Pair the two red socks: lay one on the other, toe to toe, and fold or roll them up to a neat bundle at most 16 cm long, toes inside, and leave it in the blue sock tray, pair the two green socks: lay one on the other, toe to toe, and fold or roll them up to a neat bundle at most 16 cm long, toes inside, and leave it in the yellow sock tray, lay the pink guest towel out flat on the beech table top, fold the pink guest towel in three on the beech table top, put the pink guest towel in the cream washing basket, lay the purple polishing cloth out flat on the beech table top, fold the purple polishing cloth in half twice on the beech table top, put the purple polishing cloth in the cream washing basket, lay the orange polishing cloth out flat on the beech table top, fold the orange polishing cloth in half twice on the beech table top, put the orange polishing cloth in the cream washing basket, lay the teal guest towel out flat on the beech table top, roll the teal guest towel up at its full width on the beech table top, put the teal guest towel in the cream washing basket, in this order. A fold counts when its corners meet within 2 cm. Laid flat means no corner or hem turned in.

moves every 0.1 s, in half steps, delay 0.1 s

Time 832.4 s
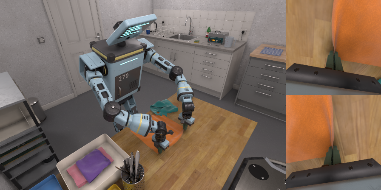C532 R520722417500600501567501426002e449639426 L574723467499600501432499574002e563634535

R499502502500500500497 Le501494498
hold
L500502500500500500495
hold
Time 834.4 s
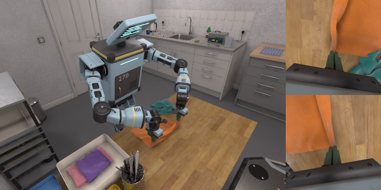C532 R510707428497600503567504426002e438632417 L562708478497600503432496574002e574624547

R468452535 L468452532
R467450537e477476484 L468450532
R467448537 L468448532502500501500
R467452537 L464452535
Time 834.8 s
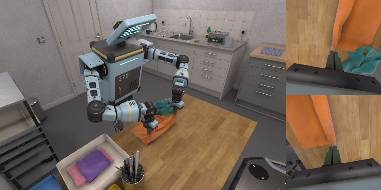C532 R503695436497600503567504426002e432628414 L555696485497600503432496574002e578618553

R465474540 L459472539
R462498542 L458496540
R461514540 L460512537e504504514
R463516536 L465516533
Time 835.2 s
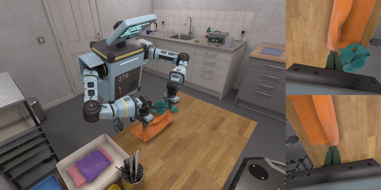C532 R495690445497600504567505426002e427626412 L547691493497600504432495574002e580615558

R467520534 L469518530
R468524532 L470522529
R471526530 L473524526
R475526527 L474524524
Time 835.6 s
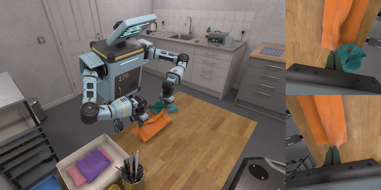C532 R488695452497600504567505426002e423629413 L540696500497600504432495574002e580617560

R479528525 L476526521
R480530523 L478528518
R482532520e497512505 L479532516
R484532516 L482530515
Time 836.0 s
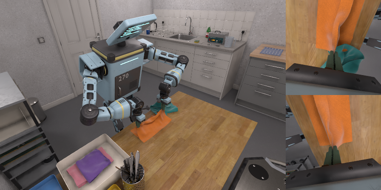C532 R483701457497600504567505426002e421633414 L535701504497600504432495574002e580621561

R488534514 L485530514
R489534512 L486530513
R491534508 L490530510e497512498
R491534508 L493528508
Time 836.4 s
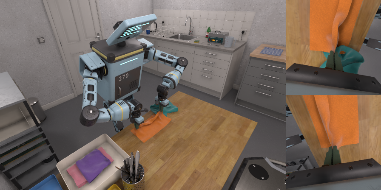C532 R480708460497600504567505426002e420636415 L531708507497600504432495574002e578625561

R495532509 L494528506
R498528508 L494526506
R498518503 L495516504
hold
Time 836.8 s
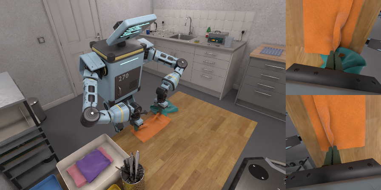C532 R479715462497600504567505426002e420640417 L530714508497600504432495574002e577628561

L500500500
hold
hold
R499502502489500491500 L501500503489500491500
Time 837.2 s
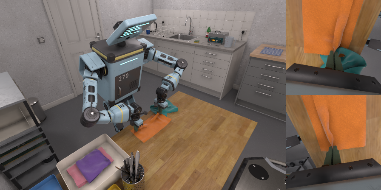C532 R479715461497600504567505426002e420640417 L530714508497600504432495574002e577629561

R497502501479500484500 L500502504480500482500
R495502501475500479500 L499502506476500477500
R495502501475500476500 L500502504475500476500
R496502502475500476500 L501502505475500476500
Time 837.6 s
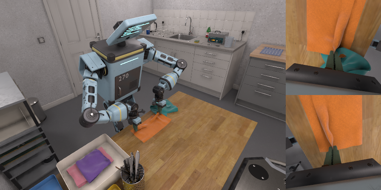C532 R478716462509599489567486427002e418642418 L530714509510599490433514573002e577630563

R495502501475500476500 L500502507476500477500
R495502501475500476500e493520512 L501502505474500478500
R495504501476500477500 L501502505474500478500e491524508
R496504502475500479500 L501502505475500476500
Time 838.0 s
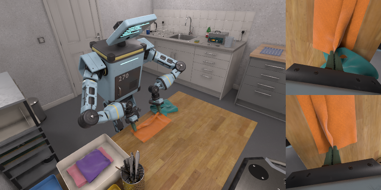C532 R477716462526592472562461432002e415646420 L531714510526592472437538568002e576635566

R496502502474500478500 L500500504476500477500
R496502502475500476500 L500502504476500477500
R496500502476500477500 L501502503475500479500
R499500502485500487500 L499502502485500487500
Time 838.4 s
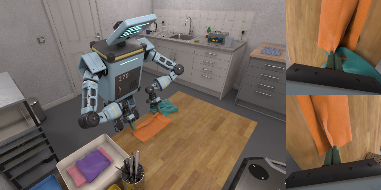C532 R476717463540580456554440441002e414652424 L531715511540581456446559559002e573642568

L500500500494500494500
hold
hold
hold
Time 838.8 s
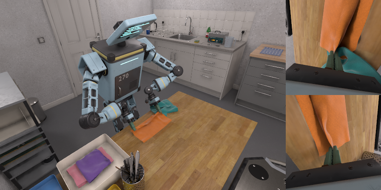C532 R476717463543576452551436443002e414654426 L531715512544576453448564556002e571644568

hold
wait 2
R499504502503500502500 L497502501503500502500
R500506504506500506500 L494504499506500506500
R500508504506500506500 L492504498506500506500
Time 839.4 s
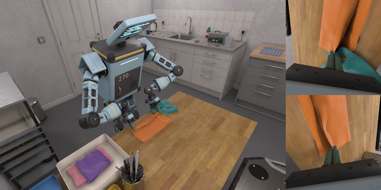C532 R476717463542578454552437442002e414654426 L530715512543578454447563557002e571644568

R500510504506500506500 L492506498506500506500
R500510504508500507500 L491506499508500507500
R500508504509500508514 L493506500509500508514
R498506503514500512511 L495506501514500512511e508484493
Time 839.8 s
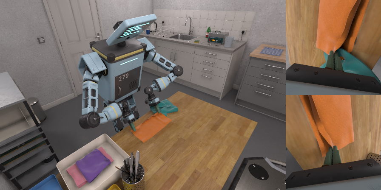C532 R476719464538582458555443439002e414654425 L528716511539582458444557560003e571644567

R495504504520500518512 L495506504520500518509
R493502508524500523500e508474482 L494502510525500524500
R489502512527500525510 L491500516527500525504
R486502513529500526500 L488498516527500525500
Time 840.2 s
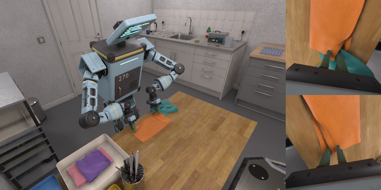C532 R475720466526592471562461432024e415650423 L527717513526592472438539568023e573640566

R482504515529500526500 L485498519529500526500
R482502515527500525500 L485498519529500526500
R481500517527500525500 L485498522527500525500
R480498519527500525500 L483500522525500524500e508482493
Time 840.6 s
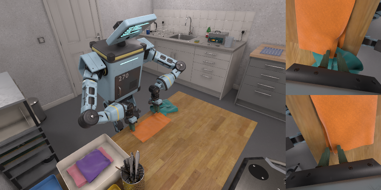C532 R471720469508599491567488427024e415646420 L524717517508599492433512573023e576635566

R480498519525500521505 L483502522524500523505
R479498520520500518500 L484500521520500518500
R482496520515500513500 L484496521515500513500
R487484515509500508497 L487486515509500508497
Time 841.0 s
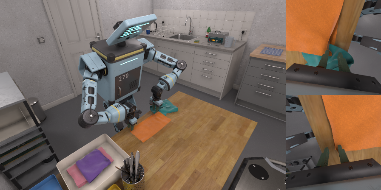C532 R467720472494600506567508426029e416645419 L521717521494600506433492573028e577632565

R493470505e501484491 L492472507
R508444491494500494504 L499448497494500494504
R517430482489500491500 L504436493489500491500
R514448487492500493500 L503454495492500493500
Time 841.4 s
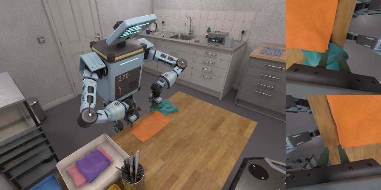C532 R466713473492599509567512427030e416642417 L519711523492599509433488573029e578630565

hold
hold
L501500498
hold
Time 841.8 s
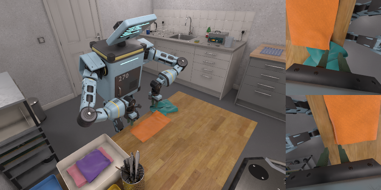C532 R468706472495600505567507426030e416639416 L519705522495600505432493573029e579627566

hold
hold
R507502495498488496500 L497500498500492500505
R515504490495476493500 L494498494498484499504
R518504489496470491500 L492496493499482497500
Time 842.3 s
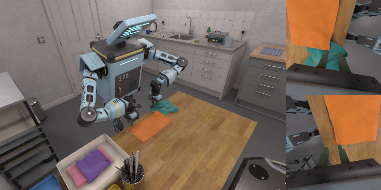C532 R468707471496600504570506429030e416639416 L519705522495600505431493572034e579627565

R518504492496470491500 L492494493501484498500
R517504491496470491500 L491494492500484500500
R516506493496470491503 L490494490498482499503
R516510493496470491500 L488494489499482497500
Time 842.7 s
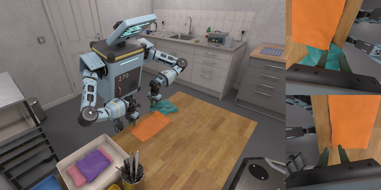C532 R472708469502600501584499446030e418638415 L517704520496600504422494563033e578629564

R515512495496470491496 L488496489499482497500
R512512495495470493500e508492498 L488496489500482500500e496504484
R512514495496470491500 L487496486500482500504
R509516496496470491500 L487494486498482499500
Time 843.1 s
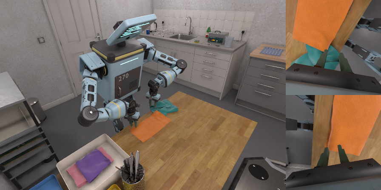C532 R475710468509600499594492466029e419637415 L515703518496600503414495551036e577630561

R507516495496472491500 L487494486498484499500
R506516497496472491500 L486494485499484497500
R504518498495472493500 L487496483501482498504
R500522500498482496500 L485496482500482500500
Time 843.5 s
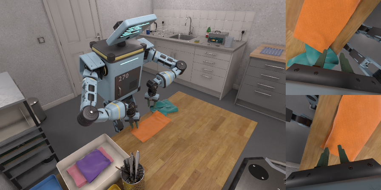C532 R477713467515599499598485485029e418636415 L512701515497600502409496542040e575632557

R497522501 L485496482498482499500
R495520501 L484496484498482499500
R491516499 L486496485501484498503
R488512500 L488498484501484498500
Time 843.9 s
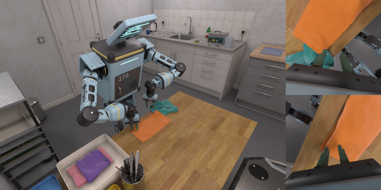C532 R477718467517599499598483496029e418638415 L509700511498600501404497527044e573634553

R488508500 L488498484498482499500
R488504500 L489498487498482499500
R486502501 L489496487498482499504
R485502503 L489498487498482499500
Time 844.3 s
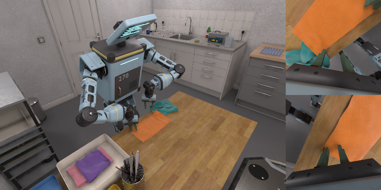C532 R474720467517598499598483496029e416638416 L506700508498600501401498514047e570637550

R486500501 L489498487501484498500
R486500501 L491498488501484498500
R488500500501500503500 L493498489498482499503
R490502501500500504500 L493500492498482499500
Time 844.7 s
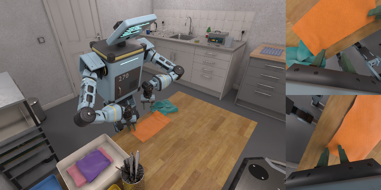C532 R471720468517598499598483496029e413638416 L504699505499600501400499502051e568638547

R492500498500500504500 L494500494499484497500e494502490
R494500499 L498500496500490500500
R498500499
L500500500500500500500
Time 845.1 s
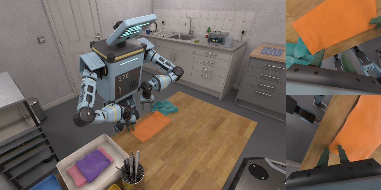C532 R469720467515599499599485496029e413638415 L503699504500600500400500491054e567639546

hold
hold
R498500499501500503500
R496502500500500504500
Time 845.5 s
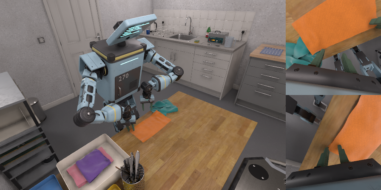C532 R469720468515599499599485496029e413638415 L503699504500600500400500490054e567639546

R493502500500500507500
R492504502501500510500
R497504501501500510500
R500504500499500509500
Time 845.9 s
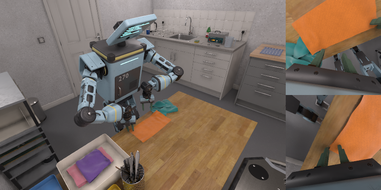C532 R468721468509600500599491495029e414638415 L503699504500600500400500490054e567639546

R500502500499500506500
R500502500
hold
hold
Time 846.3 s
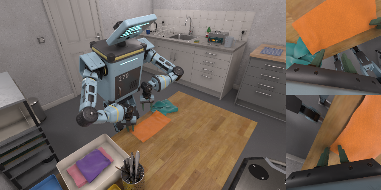C532 R468721468505600499600495495029e417638416 L503699504500600500400500490054e567639546

hold
R500490500
R498482499502498501505
R501478494502490501500
R505478491502482501500e509472489
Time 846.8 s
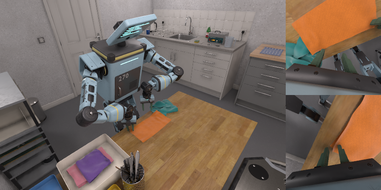C532 R468720468505600500600495496029e416637415 L503699504500600500400500490054e567639546

R509478489503478502500
R515476486503476502503 L500500500500498500500
R517478478503476502500 L492502493500494500500
R523480472503478502503 L485502482500488500500
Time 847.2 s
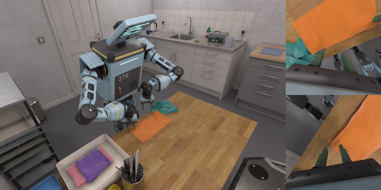C532 R470715465503600503599496511037e418631413 L503699504500600500401500490054e567639546

R528486468502478501500 L477502475500484500500
R531488467502476501503 L474502473501484498500
R532492468503476502500 L473504471501484498500
R533494466503478502503 L471506467500484500500
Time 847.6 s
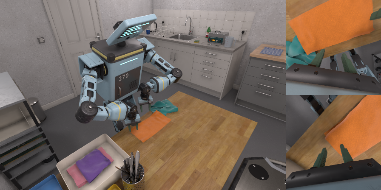C532 R475711459502600505596497528043e420626411 L498700499501600500402501480054e562642541

R533500466503478502500 L468506463500484500500
R533502466502476501503 L467506460500486500500
R532506468502476501500 L467510460498486499500
R532508472503478499503 L465512461498484499504
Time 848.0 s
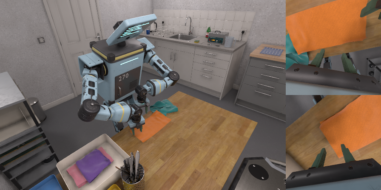C532 R482711451499600507590497544049e424623411 L492701491501600501405501469054e555645534

R527512477504478500500 L464514458500484500500e458508464
R521514480503476502503 L463516456500484500500
R514518487502476501500 L465518457501484498497
R508520493502478501500 L466518459499484497500
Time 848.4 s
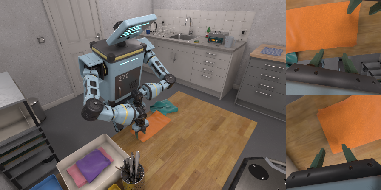C532 R488713446497599510580497559055e429623412 L484704483501600501410502457058e546647526

R504514498 L467520460498486499507
R503504499500496500500 L470522464500486500500
L472522468500484500500
L475524472498484499500
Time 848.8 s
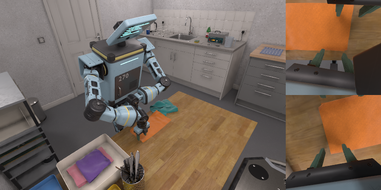C532 R490716445495599510574497567055e431624412 L477709474502600502415503447055e536649521

L482526476498484499500
L485526482500484500504
L491524488500484500500
L493524492500486500497
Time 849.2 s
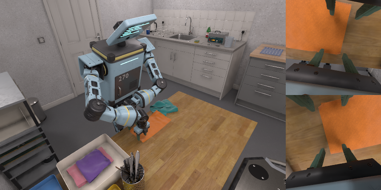C532 R490716445495599510574497567055e431624412 L472714469503600502422503437059e528652519

L496516495498492499500
hold
hold
hold
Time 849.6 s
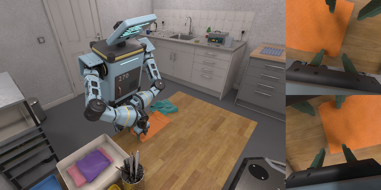C532 R490716445495599510574497567055e431624412 L471717468503600502426503432056e525653519

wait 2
R501508498 L500508500
R502514497 L501514498e498498499
R504518498 L501518498
R503518499 L502518497
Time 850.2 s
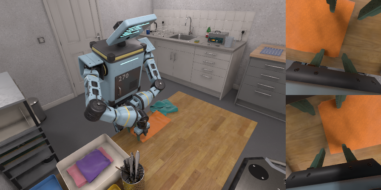C532 R490718445495599510574497567055e431625413 L471719468503600502426503432056e525653519

R502520501 L500520500
R500518500 L500518500
R501510498e506500501
R500504500500500500493 L500504500500500500493
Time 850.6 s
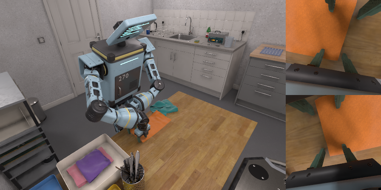C532 R491721445495599510574497567055e432627414 L472723467503600502426503432056e524654520

R503502502 L502502501
R504502505501500498493 L506502506503500499492
R508502507 L508502507
R508502507503500499490 L509502508501500498490
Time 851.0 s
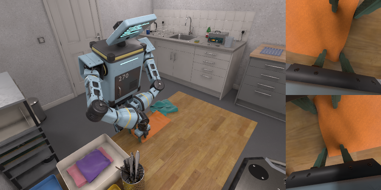C532 R491722445496599510574497567041e433627414 L472723467503600502426504433042e524654520

R508502509503500499490 L509504508501500498490
R508502507501500498491 L508504507501500498492
R508502509502500497500 L509504508
R510502510504500498490 L511504509502500497490
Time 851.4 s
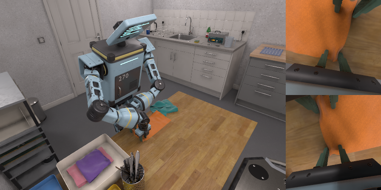C532 R492722446496599511574496567032e434627414 L473723469503600503426504433031e525654520

R508502509504500498500 L509502508504500498493
R507502508505500496490 L508502507505500496490
R507502508506500494500 L509502505505500496500
R507500504505502496494 L508502507503500495494
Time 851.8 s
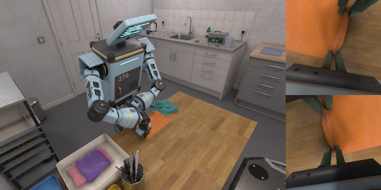C532 R494722448498599513574493567013e434628414 L475723470505600505426507433012e526654521

R508502507503502495500 L508502507503500495500
R507502504503500495500 L508502507505500496503
hold
hold
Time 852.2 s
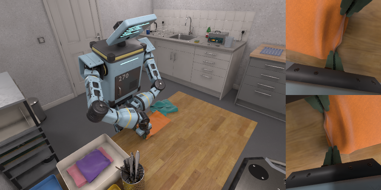C532 R495722449501599515574489566004e433628414 L476723471508599507427511433003e526654520

L502502501
R501502498500500500495 L502502501500500500495
hold
hold
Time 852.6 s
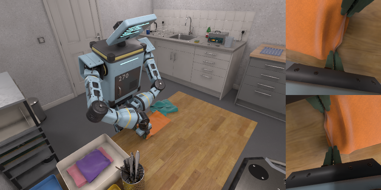C532 R495722449502599516574488566002e433628414 L476723472509599508427512433003e526654520

hold
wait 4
R509488508494500506500 L509490508486500504500
R521474516490498510500 L516478516473500507500
R526466522491498508500 L522470522479500509500e564496533
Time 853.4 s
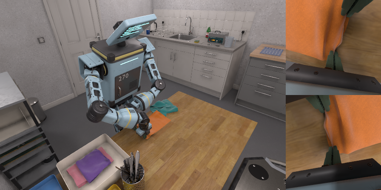C532 R495721449501599515574489566002e434628415 L477722472508600504427509433002e528654521

R524464523 L523470520
R525464521 L521468519
R523466520 L519468520
R516478516 L515478513
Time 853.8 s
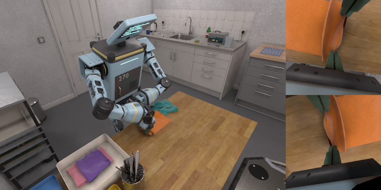C532 R501713454497599511574495567002e442625416 L482715477505600495426500432002e539653527

hold
hold
hold
L498500499498500499500
